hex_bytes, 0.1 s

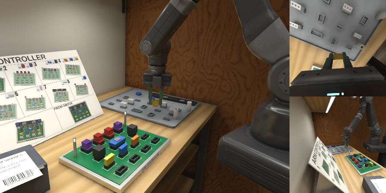R 55 292 809, 0 100 1, 100 0 -4, 30. Base. Camera 375, 1 32 95, 100 -4 0

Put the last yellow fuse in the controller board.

7637D67F580180A718FF8800800800
